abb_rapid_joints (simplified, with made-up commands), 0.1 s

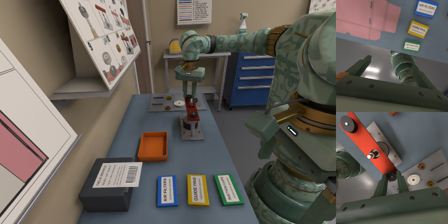R joints 90 47 -75 116 -136 124 139, 446 -195 123, 0 0 -100, 91 -41 0, 25. L joints 101 69 -73 136 -122 128 -156, 346 272 188, 0 0 -100, 0 -100 0, 110. Torso joints 280. Base. Camera 531 438 434, 2 -85 -53, -100 1 -4
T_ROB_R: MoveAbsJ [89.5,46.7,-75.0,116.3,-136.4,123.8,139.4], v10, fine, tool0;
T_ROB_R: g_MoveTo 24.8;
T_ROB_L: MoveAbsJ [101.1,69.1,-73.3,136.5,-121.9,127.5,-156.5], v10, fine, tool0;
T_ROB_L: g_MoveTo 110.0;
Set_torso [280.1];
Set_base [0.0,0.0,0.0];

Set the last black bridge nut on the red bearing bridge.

T_ROB_R: MoveAbsJ [86.6,46.1,-71.5,116.4,-140.0,127.5,159.3], v150, fine, tool0;
T_ROB_R: g_MoveTo 38.8;
